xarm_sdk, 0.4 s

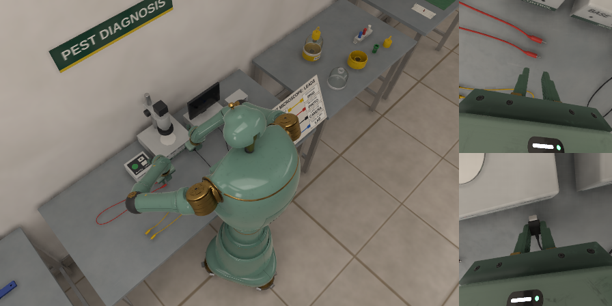R 504 -61 45, 26 0 -97, 0 -100 0, 20. L 424 191 97, 11 -3 -99, 0 -100 3, 26. Base. Camera -464 567 1854, 38 -36 -85, -68 -73 0
right.set_servo_cartesian([503.8, -61.2, 44.7, 179.9, -15.1, 0.0])
right.set_gripper_position(153)
left.set_servo_cartesian([424.1, 191.0, 97.2, 178.0, -6.0, 0.4])
left.set_gripper_position(204)
base.move(0.0, 0.0, 0.0)

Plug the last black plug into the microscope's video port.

right.set_servo_cartesian([503.6, -60.7, 42.0, 179.9, -15.1, 0.0])
right.set_gripper_position(2)
left.set_servo_cartesian([424.0, 195.2, 96.3, 179.8, -6.1, 0.2])
